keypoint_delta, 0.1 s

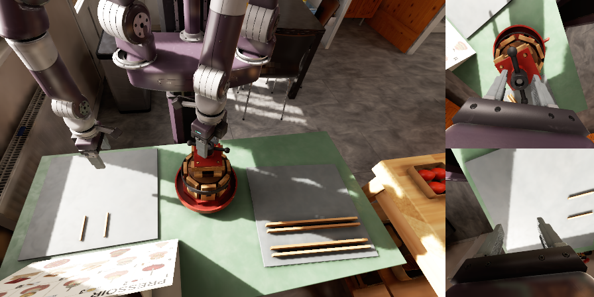R -353 630 420, 0 100 0, 10 0 -100, 70. L 1 502 386, 0 100 1, 54 -1 84, 50. Base. Camera 760, 7 80 60, 100 -9 0

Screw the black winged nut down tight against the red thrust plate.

R500500500 L500504500479501467519500531 B500500500
